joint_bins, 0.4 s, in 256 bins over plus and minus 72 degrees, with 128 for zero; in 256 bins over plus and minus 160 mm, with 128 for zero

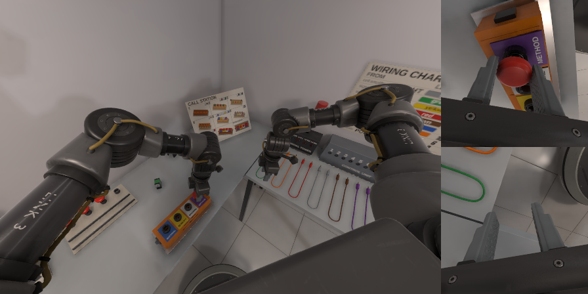R joints 94 49 -116 114 -68 -7 83, 450 -338 872, 1 0 -100, -94 34 -1, 40. L joints 92 -17 -121 78 -71 10 -82, 458 -19 847, -1 22 -98, -100 -5 -1, 38. Torso joints 757. Base. Camera 126 -24 1456, 67 -21 -71, -29 -96 0

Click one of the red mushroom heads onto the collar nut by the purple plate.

128 128 128 128 128 128 128 93 126 128 126 126 130 127 126 0 128 128 128 128
